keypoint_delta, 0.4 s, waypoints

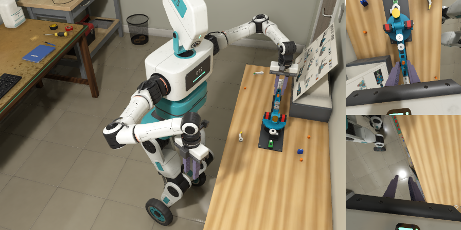R 31 1046 835, 0 100 0, 68 0 -74, 35. L 505 1115 1401, 0 100 0, -96 0 29, 25. Base. Camera 2110, -3 67 74, 100 4 0

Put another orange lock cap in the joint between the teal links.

R500500500 L500478500500500500500500500 B500500500
